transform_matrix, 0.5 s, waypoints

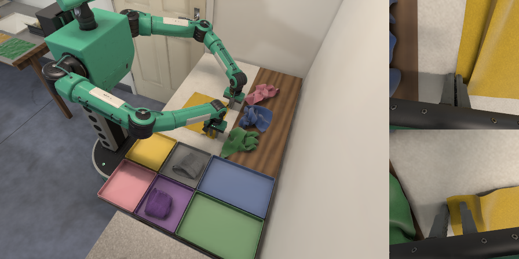R 677 22 13, -2 1 -100, -100 4 2, 21. L 690 261 13, -8 0 -100, -100 5 8, 2. Base. Camera 894 -696 1013, -26 56 -79, 91 42 0
right matrix: -0.037 -0.999 -0.018 0.677 -0.999 0.037 0.005 0.022 -0.005 0.018 -1.000 0.013; gripper: 0.021
left matrix: -0.051 -0.996 -0.075 0.690 -0.999 0.051 0.003 0.261 0.001 0.075 -0.997 0.013; gripper: 0.002
base: 0.000 0.000 0.000

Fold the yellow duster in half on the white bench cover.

right matrix: -0.037 -0.999 -0.022 0.669 -0.999 0.037 0.006 0.022 -0.006 0.022 -1.000 0.010; gripper: 0.008
left matrix: -0.050 -0.996 -0.076 0.689 -0.999 0.050 0.004 0.262 0.000 0.076 -0.997 0.011; gripper: 0.000
